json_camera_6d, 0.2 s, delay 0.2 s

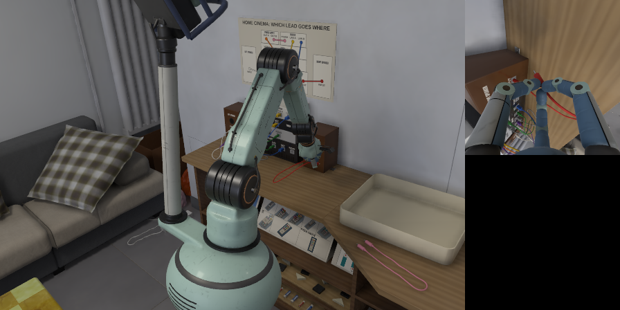R 339 28 1642, 32 54 78, -79 61 -11, 3, tips 0 -12 145, 8 3 138, -8 3 138. Base. Camera 923, -7 -89 -45
{"arm": {"position": [0.339, 0.028, 1.642], "rotation": [0.531, 0.578, -0.619, -0.786, 0.608, -0.106], "gripper": 0.003, "thumb": [0.000, -0.012, 0.145], "index": [0.008, 0.003, 0.138], "middle": [-0.008, 0.003, 0.138]}, "base": [0.000, 0.000, 0.000]}

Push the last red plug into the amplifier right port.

{"arm": {"position": [0.271, 0.002, 1.695], "rotation": [0.612, 0.673, -0.416, -0.739, 0.674, 0.004], "gripper": 0.000, "thumb": [0.000, -0.010, 0.144], "index": [-0.001, 0.001, 0.133], "middle": [0.001, 0.001, 0.133]}, "base": [0.000, 0.000, 0.000]}
